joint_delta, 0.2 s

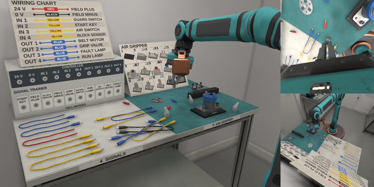R joints -13 -6 104 7 77 -146, 595 155 159, 5 14 -99, -37 -92 -14, 8. Base. Camera -397 497 485, 92 -17 -35, -17 -98 2

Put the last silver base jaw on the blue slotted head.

R590484517513494480492 B500500500
